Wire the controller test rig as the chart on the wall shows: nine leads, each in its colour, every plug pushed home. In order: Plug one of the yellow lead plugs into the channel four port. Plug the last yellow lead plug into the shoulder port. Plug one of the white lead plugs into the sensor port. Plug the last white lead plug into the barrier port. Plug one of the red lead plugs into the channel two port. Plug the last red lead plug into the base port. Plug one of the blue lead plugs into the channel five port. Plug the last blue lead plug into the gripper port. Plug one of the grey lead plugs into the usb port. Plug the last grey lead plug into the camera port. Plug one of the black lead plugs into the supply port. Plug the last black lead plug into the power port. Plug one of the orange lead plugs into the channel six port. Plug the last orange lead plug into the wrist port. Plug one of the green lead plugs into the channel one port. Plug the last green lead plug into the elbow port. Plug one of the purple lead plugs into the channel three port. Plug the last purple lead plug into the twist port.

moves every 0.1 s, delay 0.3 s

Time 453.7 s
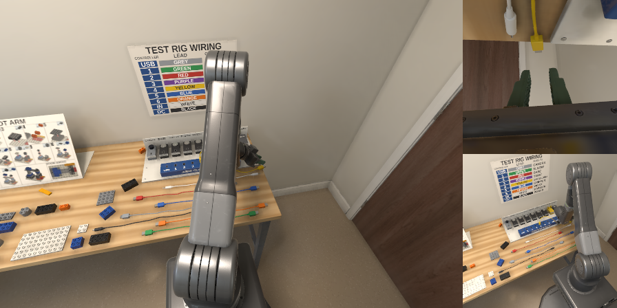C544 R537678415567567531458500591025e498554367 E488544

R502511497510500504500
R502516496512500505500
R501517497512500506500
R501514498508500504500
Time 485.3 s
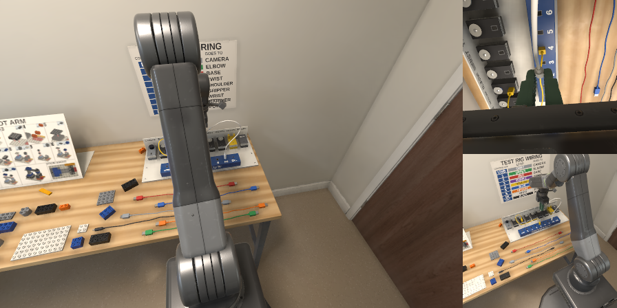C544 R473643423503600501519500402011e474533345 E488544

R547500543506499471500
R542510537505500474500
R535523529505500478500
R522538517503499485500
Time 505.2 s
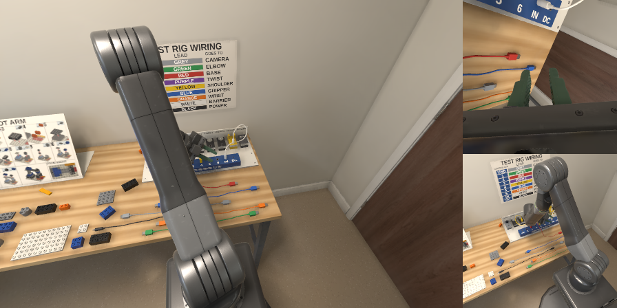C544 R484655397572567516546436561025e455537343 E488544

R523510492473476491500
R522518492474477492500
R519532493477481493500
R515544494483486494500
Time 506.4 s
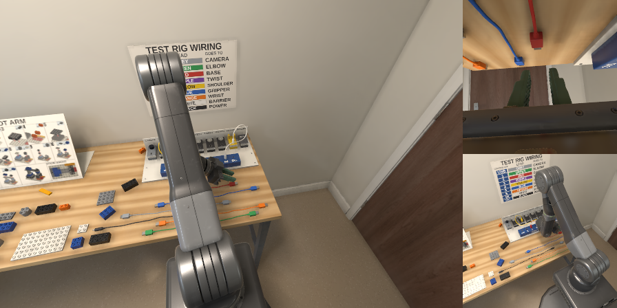C544 R504678390577562518478500598025e461553362 E488544

R500499499
R499499499
hold
R500499500
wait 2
R500510497500501500500
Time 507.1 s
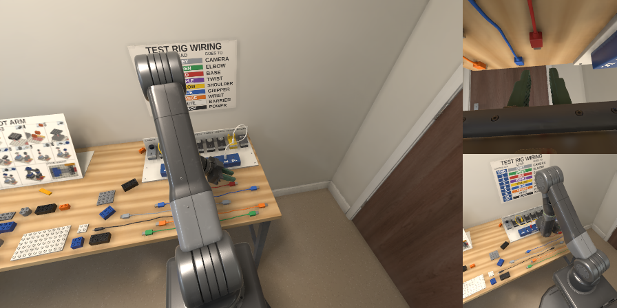C544 R503678390577562518478499598025e461553362 E488544

R499520496
R499522497500501500500
R500518499500501500500
R500514499
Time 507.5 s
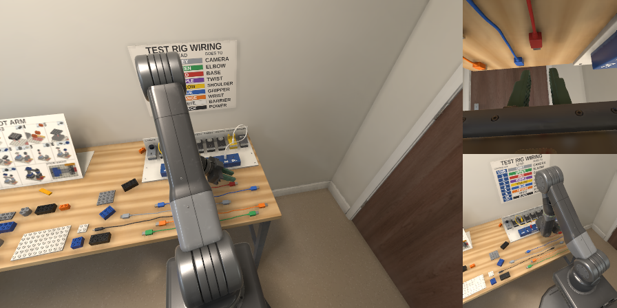C544 R503681390577562517479500598025e460557365 E488544

R500510500
R500505500
hold
R500500499
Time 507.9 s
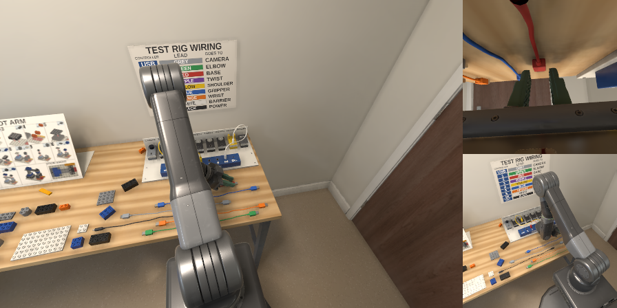C544 R503688389577562516480500598025e458563369 E488544

hold
R500500499500500500475
hold
hold
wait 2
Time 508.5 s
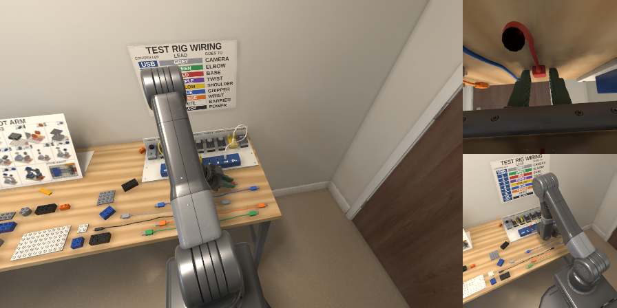C544 R503689390577562516480500598025e458564369 E488544

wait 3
R500486498
R499471498
R499458499
R500450500
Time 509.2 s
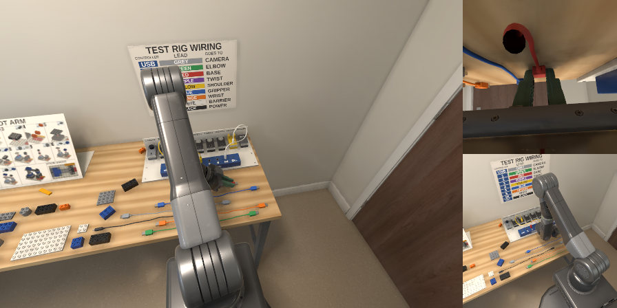C545 R503687389577562516480500598016e459562368 E488544

R499444500500500501500
R495443502499500502500
R484449508498500507500
R472459514497501514500
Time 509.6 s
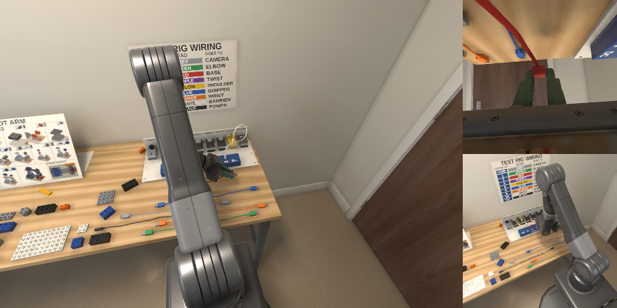C544 R502667389576563516479500598016e462544354 E488544

R461472520496501520500
R453483525495500525500
R448491528494500528500
R445495528494500529500
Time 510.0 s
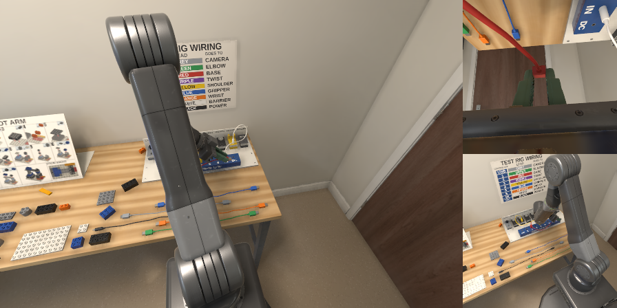C544 R494650394566574514480500598016e464532340 E488544

R445495529495500529500
R445493529495500529500
R445493528494500529500
R445494527494500529500
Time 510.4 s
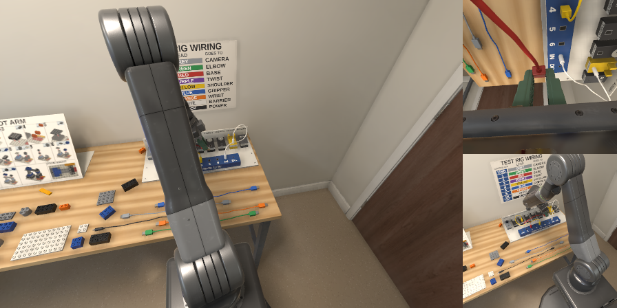C544 R471647406532595507480500598016e465529336 E488544

R445495526494501529500
R446495526494501529500
R447495525494500529500
R449497524494500528500
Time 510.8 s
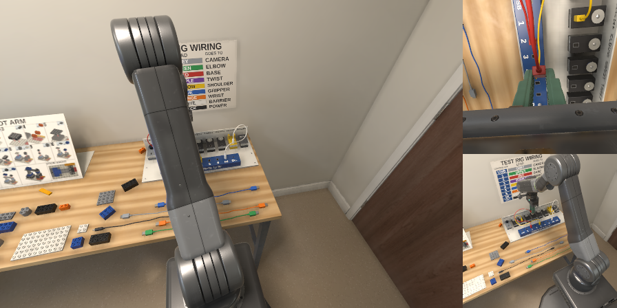C544 R444643420485599498480499598016e465535344 E488544

R455510522494501525500
R462524518495501521500
R476539510497500513500
R491547503499500506500
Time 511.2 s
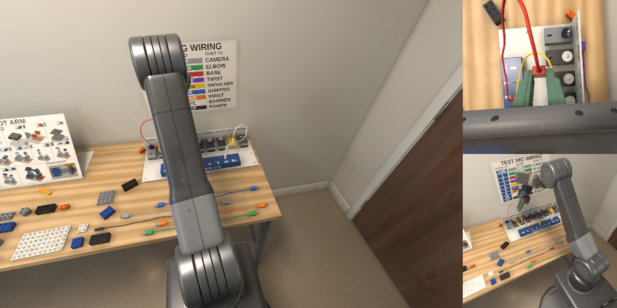C544 R422643431448585490480500598016e464546357 E488544

R499551499
R502549498
R503539498
R503526498
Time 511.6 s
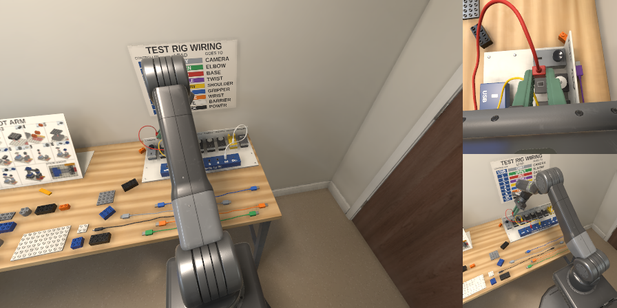C545 R415659434438578488480500598016e463556365 E488544

R502512498
hold
hold
hold
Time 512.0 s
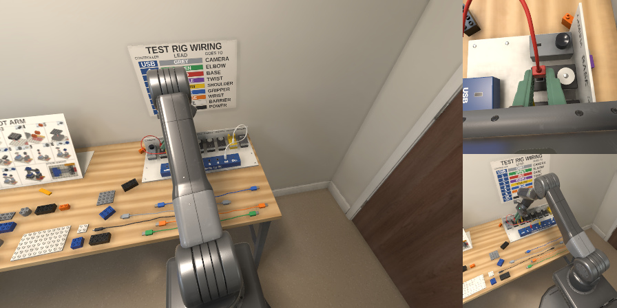C545 R416674433438578488480500598016e461565371 E488544

hold
R502502499
R503505499
R502506499
R501505499
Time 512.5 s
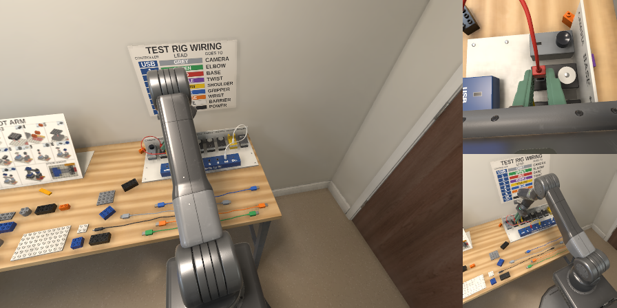C544 R416674433438578488480500598016e461565371 E488544

R501506499
R501507499
hold
R501503499
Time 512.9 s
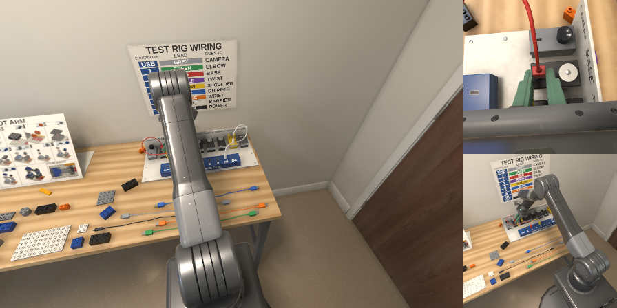C544 R416677433438578488480500598016e461567372 E488544

hold
hold
R500505499500501499500
R499509499
R499512499500500498500
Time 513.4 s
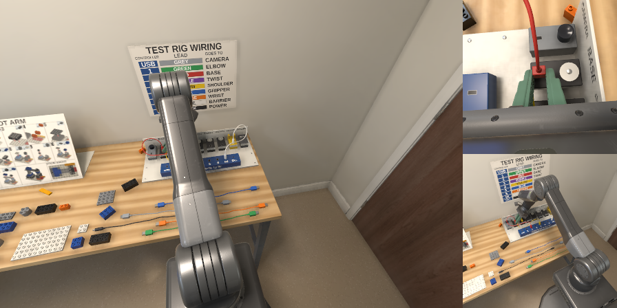C544 R416678433438577488480500598016e461568373 E488544

R498512498500500497500
R498511498
R499510498
R500505499500500499500
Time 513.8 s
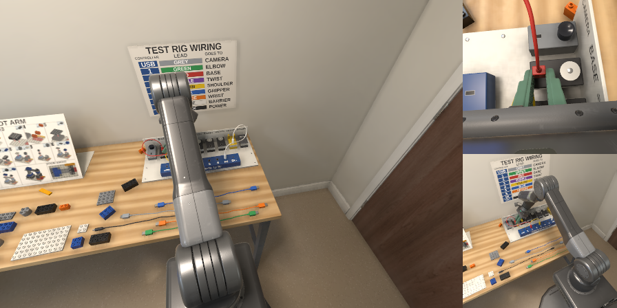C544 R416679434439578488481500598016e460569373 E488544

R501501499500500500500
R501500499
R501500499500500500500
hold
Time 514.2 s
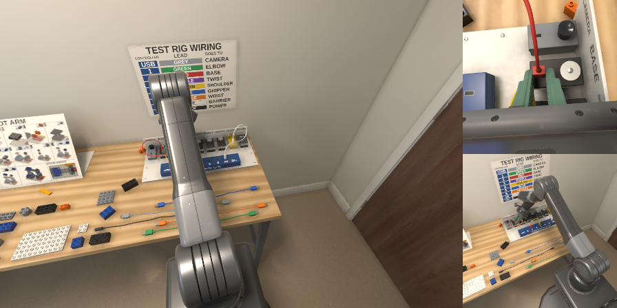C544 R416680434439578488481500598016e460569373 E488544

hold
R501500499500500500514
R501500499500500500509
hold
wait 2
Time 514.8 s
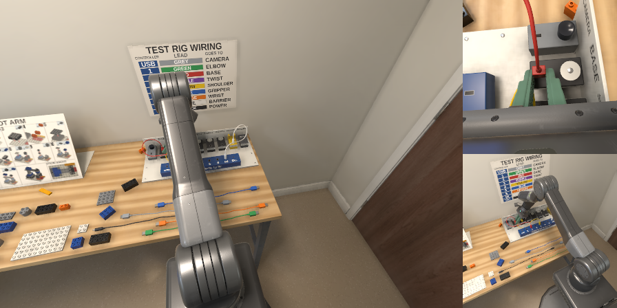C544 R416680433439578488481500598019e461569373 E488544

hold
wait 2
R506488500
R512474501500500499500
R518459503501500494500
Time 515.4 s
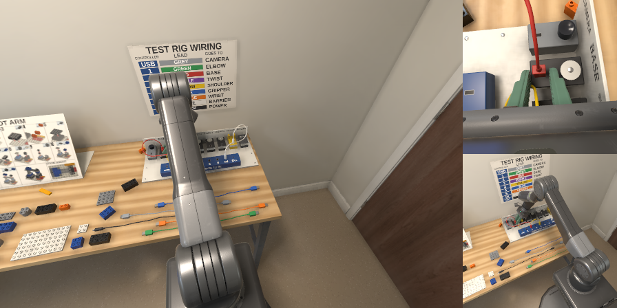C544 R416680433439578488481500598025e461569373 E488544

R521451504503500486500
R522446504505500477500
R524447503506500471500
R530453499506500468500
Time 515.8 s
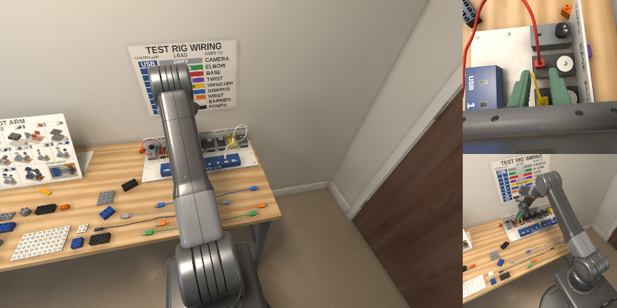C545 R423665434446584490481500598025e463558366 E488544

R539461493506500468500
R546478483505500473500
R551495474504499479500
R553506470504499482500
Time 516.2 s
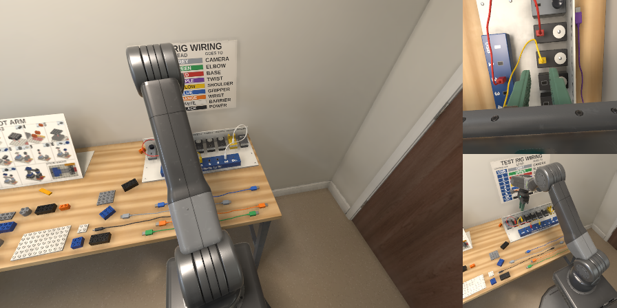C544 R436645434487599498481500598025e460545354 E488544

R553508469504500483500
R553508470503500484500
R553507471503500484500
R553508471503500484500
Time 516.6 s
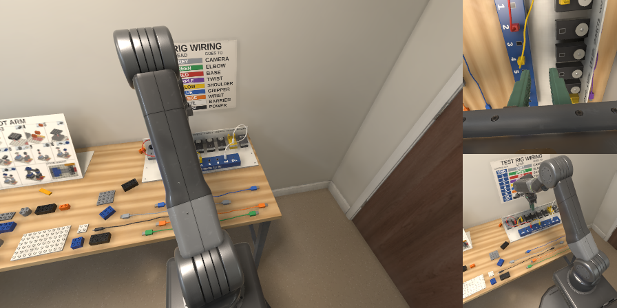C544 R458645423515599504481499598025e463536345 E488544

R553508471503500484500
R551509472503499484500
R550511472503499483500
R551510470503500483500
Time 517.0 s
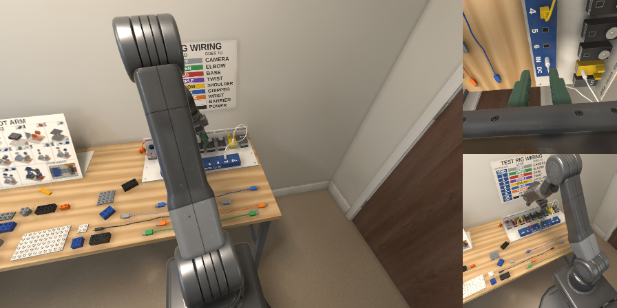C544 R477648413534594507481499598025e466532341 E488544

R552508468503500484500
R551508467503500485500
R549511468503500485500
R547518472503500485500
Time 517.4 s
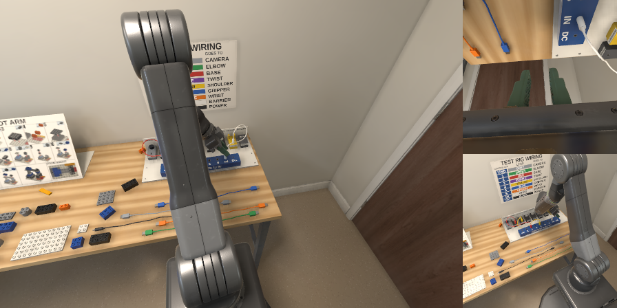C544 R499652400555583511480500598025e471531340 E488544

R544527476503500486500
R533540483503500490500
R521548489502499494500
R510541494
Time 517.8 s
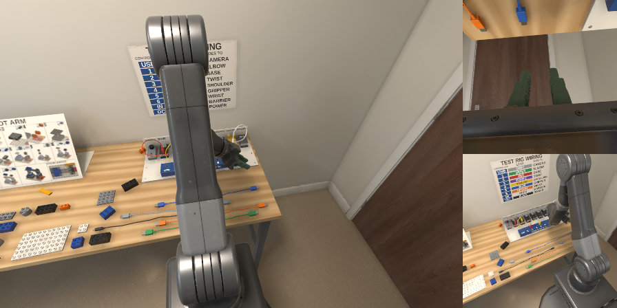C544 R522660387573566515480500598025e480536350 E488544

R502528497500500499500
R499513499
hold
R500499499
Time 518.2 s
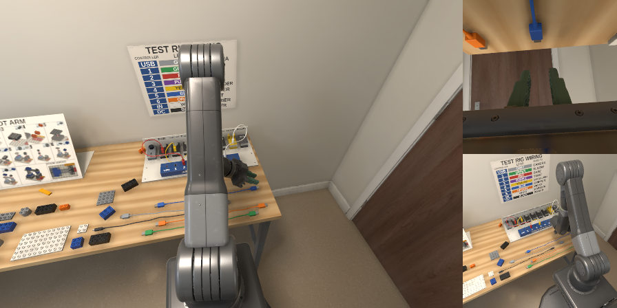C544 R528676384577562516480500598025e485549364 E488544

hold
R500501499
R499510498
R498519497500499500500
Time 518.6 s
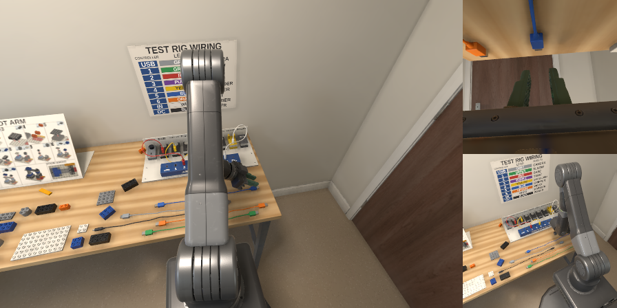C544 R528679384577562516480500598025e485553367 E488544

R498520498
R499516499
R499512499
R499509499
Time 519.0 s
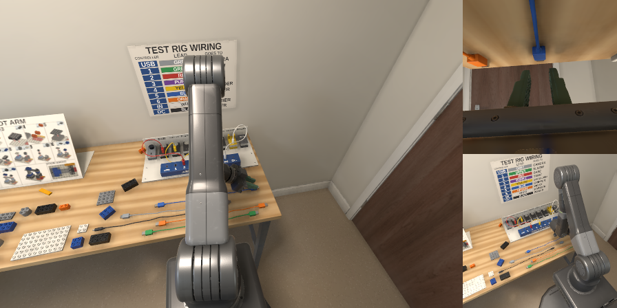C544 R527685383577562516479500598025e485559371 E488544

hold
R500501500
R500500499500500500475
hold
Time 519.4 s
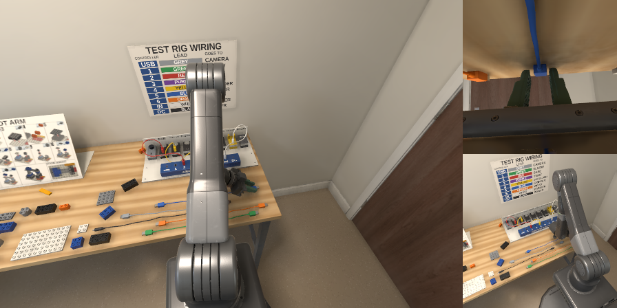C544 R527689383577562517479500598025e485563374 E488544

hold
hold
hold
hold
hold
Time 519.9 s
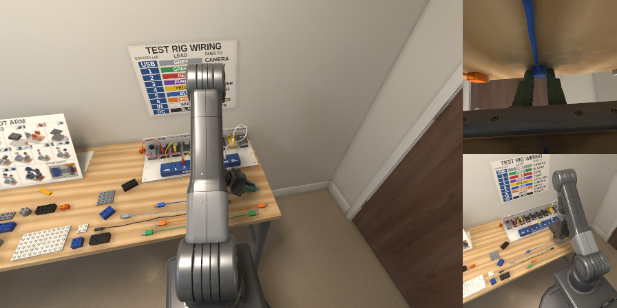C544 R527689383577562516479500598016e485563374 E488544

hold
R500487499
R498473500500500502500
R492462504499500508500
R485460508497500514500
R479468512496501520500
R474478515495501524500
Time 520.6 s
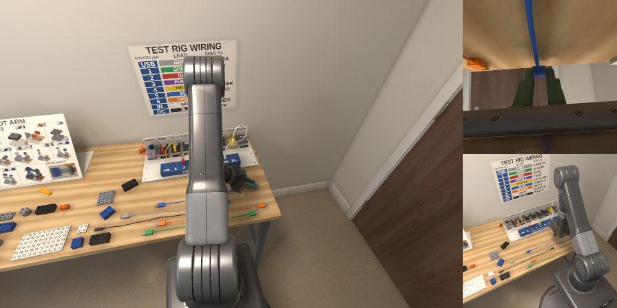C544 R526680384574565516479500598016e484552366 E488544

R471485517495500526500
R471489516495500525500
R472492515495500524500
R470494515494500526500
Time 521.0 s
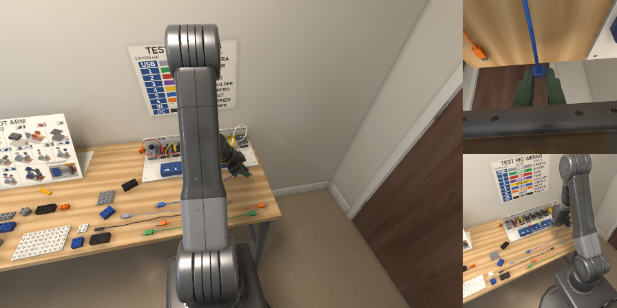C544 R515669391548587511480499598016e483535349 E488544

R467494515494500528500
R464494515493501530500
R462494517493501532500
R461494519492500534500
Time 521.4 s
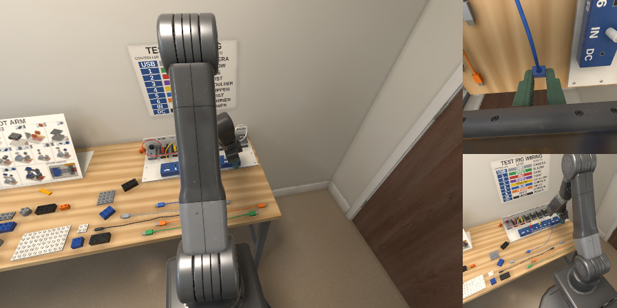C544 R504667397518598505480499598016e483532345 E488544

R461494521492500535500
R462499523493500534500
R467511525494500529500
R476521523495500521500
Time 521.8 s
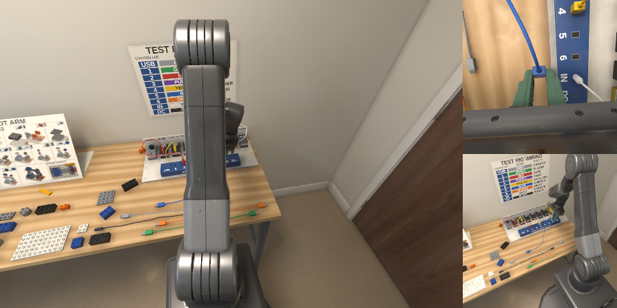C544 R488664405472596495481500598016e488535349 E488544

R487522516497500511500
R495517508499501504500
R499509501
R500503499
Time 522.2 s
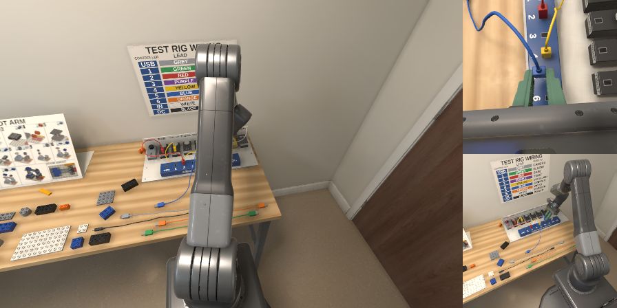C545 R475670417439578488480500598016e494552365 E488544

hold
hold
hold
hold
hold
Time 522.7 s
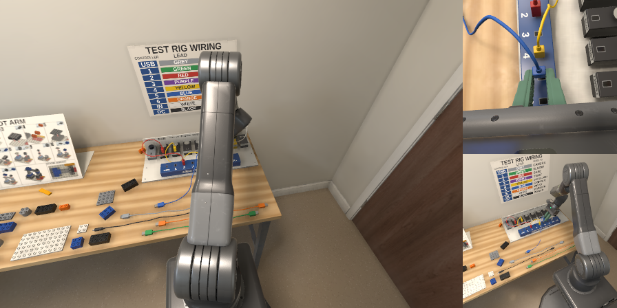C544 R475673418438578488481500598016e495554367 E488544

hold
R499504499
R499508500
R499509500
R499507499
R499507499
R499507499
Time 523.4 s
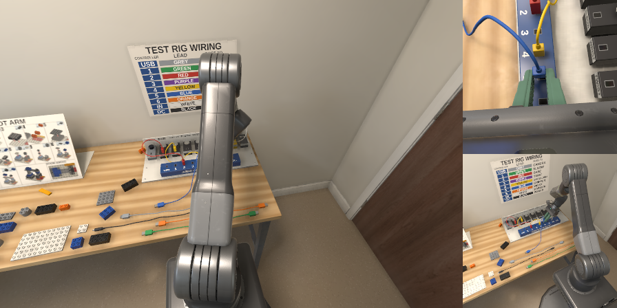C544 R475675418438578488481500598016e495555368 E488544

hold
hold
hold
R499506499
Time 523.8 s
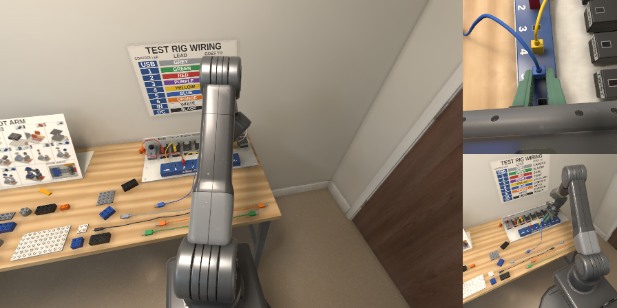C544 R475678418438577488481500598016e495558370 E488544

R498509498500500499500
R497512498500500498500
R496512497
R496512497500500498500
R497509497
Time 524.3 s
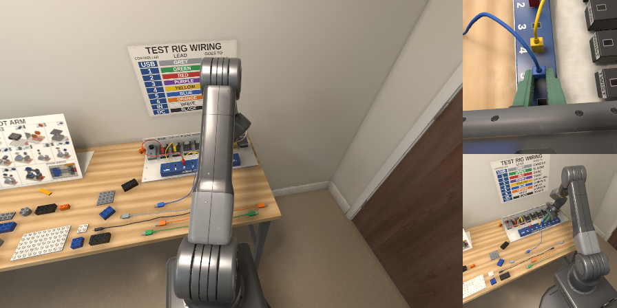C544 R474679418438578488481500598016e495559371 E488544

R498505498500499499500
R499502498500499500500
R499501498
R499501498500500500500
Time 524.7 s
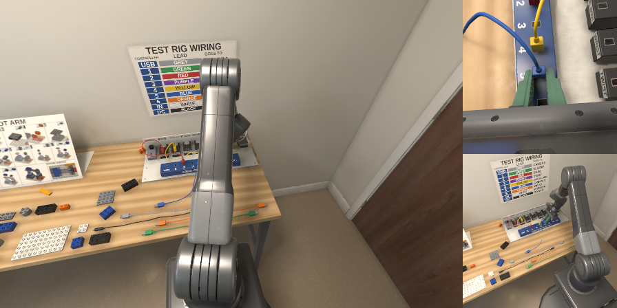C544 R474680419439578488481500598016e494559371 E488544

hold
hold
R499501498500500500515
R499501498500500500509
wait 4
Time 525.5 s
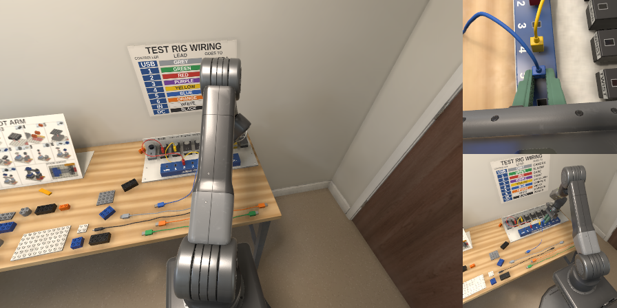C544 R475680418438578488481500598016e495559371 E488544

hold
hold
R500486497
R500469497
R500450498
